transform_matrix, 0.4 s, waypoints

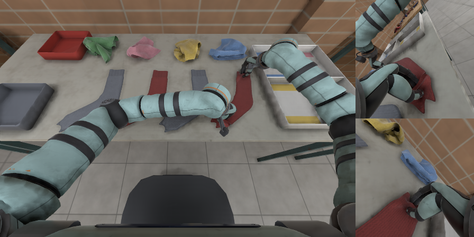R 665 -332 13, 0 0 -100, 100 0 0, 14, tips 14 29 103, 17 53 104, 4 57 104. L 413 -181 13, 0 0 -100, -50 87 0, 16, tips 13 -27 104, 18 -55 104, 4 -57 105. Base. Head 0 49. Camera 193 -1 446, 46 0 -89, 0 -100 0
right matrix: 0.004 1.000 0.003 0.665 1.000 -0.004 0.005 -0.332 0.005 0.003 -1.000 0.013; gripper: 0.014; thumb: 0.014 0.029 0.103; index: 0.017 0.053 0.104; middle: 0.004 0.057 0.104
left matrix: -0.866 -0.500 -0.002 0.413 -0.500 0.866 -0.004 -0.181 0.004 -0.003 -1.000 0.013; gripper: 0.016; thumb: 0.013 -0.027 0.104; index: 0.018 -0.055 0.104; middle: 0.004 -0.057 0.105
base: 0.000 0.000 0.000
head: 0.000 0.849

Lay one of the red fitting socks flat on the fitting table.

right matrix: 0.003 1.000 -0.001 0.665 1.000 -0.003 0.004 -0.332 0.004 -0.001 -1.000 0.011; gripper: 0.000; thumb: 0.015 0.047 0.096; index: 0.017 0.040 0.100; middle: 0.004 0.048 0.103
left matrix: -0.866 -0.500 -0.003 0.413 -0.500 0.866 -0.003 -0.181 0.004 -0.001 -1.000 0.012; gripper: 0.000; thumb: 0.014 -0.041 0.099; index: 0.018 -0.044 0.102; middle: 0.004 -0.049 0.103
